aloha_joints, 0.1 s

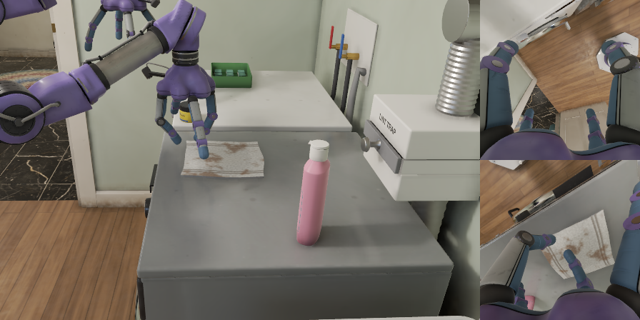R joints 42 1 72 61 -150 79, 690 -274 72, 0 -2 -100, 95 -31 0, 30, tips 0 -25 179, 146 0 158, 0 24 179, -146 0 158. L joints 62 -9 52 56 -154 144, 754 182 195, 0 8 -100, -26 -96 -7, 195, tips 0 110 179, 110 0 179, 0 -110 179, -110 0 179. Camera 151 -1139 529, 56 69 -46, 79 -62 3
[1.090, -0.150, 0.907, 0.985, -2.696, 2.521, 1.00, 0.000, 0.110, 0.179, 0.110, 0.000, 0.179, 0.000, -0.110, 0.179, -0.110, 0.000, 0.179, 0.729, 0.017, 1.251, 1.071, -2.622, 1.384, 0.15, 0.000, -0.025, 0.179, 0.146, 0.000, 0.158, 0.000, 0.024, 0.179, -0.146, 0.000, 0.158]

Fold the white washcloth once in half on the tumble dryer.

[1.090, -0.150, 0.907, 0.985, -2.696, 2.522, 1.00, 0.000, 0.110, 0.179, 0.110, 0.000, 0.179, 0.000, -0.110, 0.179, -0.110, 0.000, 0.179, 0.717, 0.040, 1.218, 1.067, -2.565, 1.495, 0.15, 0.000, -0.025, 0.179, 0.146, 0.000, 0.158, 0.000, 0.025, 0.179, -0.146, 0.000, 0.157]
